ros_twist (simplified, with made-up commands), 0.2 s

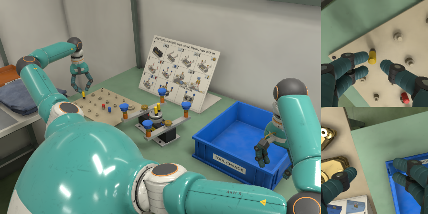R 368 -380 183, 0 0 -100, 15 99 0, 51, tips 0 -34 145, 12 34 147, -12 34 147. L 407 653 65, -1 -1 -100, 87 -50 0, 16, tips 0 17 145, 12 -16 146, -12 -16 146. Camera -286 -602 774, 60 61 -52, 69 -72 -4

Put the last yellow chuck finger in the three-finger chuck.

right_twist: {linear: {x: 0.000, y: 0.000, z: 0.000}, angular: {x: 0.00, y: 0.00, z: 0.00}}
right_gripper: {position: 0.051}
right_thumb: {thumb_x: 0.000, thumb_y: 0.000, thumb_z: 0.000}
right_index: {index_x: 0.000, index_y: 0.000, index_z: 0.000}
right_middle: {middle_x: 0.000, middle_y: 0.000, middle_z: 0.000}
left_twist: {linear: {x: -0.005, y: -0.001, z: -0.046}, angular: {x: 0.02, y: -0.04, z: 0.00}}
left_gripper: {position: 0.016}
left_thumb: {thumb_x: 0.000, thumb_y: 0.000, thumb_z: 0.000}
left_index: {index_x: 0.000, index_y: 0.000, index_z: 0.000}
left_middle: {middle_x: 0.000, middle_y: 0.000, middle_z: 0.000}
